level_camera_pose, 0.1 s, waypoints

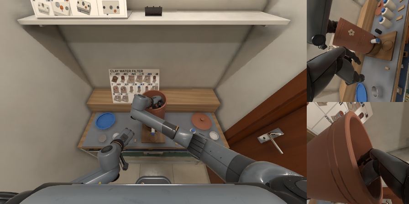R 44 579 436, 44 89 -7, 41 -13 90, 12, tips 17 26 124, 25 65 125, 6 45 64, -14 43 56. L -164 623 238, -30 89 34, -58 12 -81, 20, tips 17 -21 124, 26 -72 125, 6 -44 74, -13 -40 66. Base. Head 0 50. Camera 876, 0 77 64, 100 0 0
R511645359544589493541487590012t500500500i500500500m500500500r500500500 L459656310470589534442512419020t500500500i500500500m500500500r500500500 B500500500 E500500

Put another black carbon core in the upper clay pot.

R511646359544589492541488590000t503511498i499490497 L459656309469589534443511419020t500501500i500499500r500499499 E501500
